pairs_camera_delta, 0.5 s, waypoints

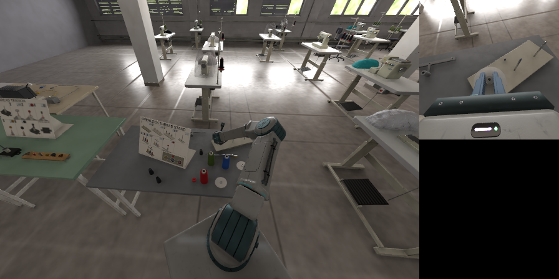R 92 -25 1090, 16 -6 99, 98 15 -15, 17. Base. Head -27 44. Camera 867, 0 -72 -70

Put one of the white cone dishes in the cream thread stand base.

position x=+2 y=+4 z=+14 rotation rx=+0.2 ry=-0.3 rz=-0.3 grip=-16 | base forward=+0 left=+0 turn_left=+0.0 | head pan=+0.1 tilt=+0.0
